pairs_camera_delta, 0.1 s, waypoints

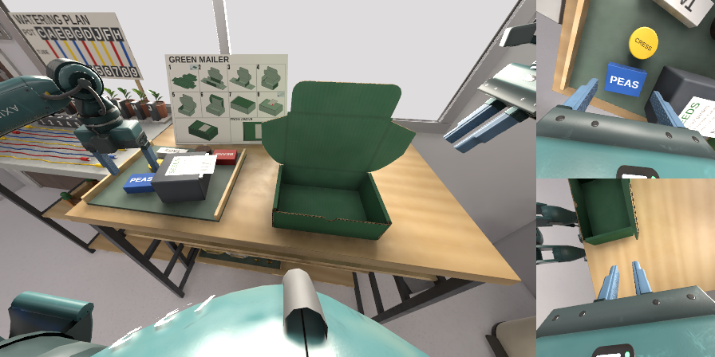R 361 -72 338, -42 62 66, 15 -67 72, 24. L -347 -26 466, 0 73 68, 99 -8 8, 92. Base. Head 8 43. Camera 371, 0 -73 -68

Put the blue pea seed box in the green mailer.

R: position x=+0 y=+0 z=+0 rotation rx=+0.1 ry=+0.5 rz=-0.3 | L: position x=+0 y=+24 z=+21 rotation rx=+0.1 ry=-0.7 rz=-0.7 | base forward=+0 left=+0 turn_left=+0.0 | head pan=-1.1 tilt=-0.8
